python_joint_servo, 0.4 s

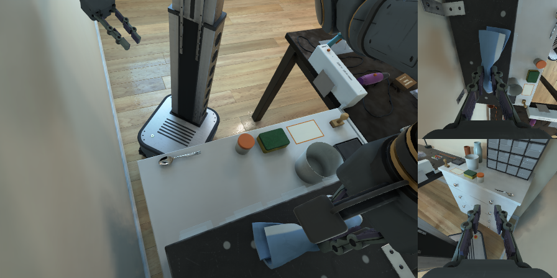R joints -45 13 117 80 -65 80, 230 -54 1008, 20 88 -42, 97 -22 0, 29. L joints 35 39 79 29 -108 124, 553 485 1180, 12 11 -99, -71 -69 -16, 13. Torso joints 939. Camera 655 334 1450, -48 -10 -87, -42 90 13
right.servo_j([-0.784, 0.226, 2.040, 1.395, -1.141, 1.391])
right.gripper.move(0.029)
left.servo_j([0.607, 0.674, 1.379, 0.507, -1.885, 2.171])
left.gripper.move(0.013)
torso.move(0.939)

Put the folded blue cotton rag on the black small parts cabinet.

left.servo_j([0.682, 0.661, 1.241, 0.454, -1.831, 2.107])
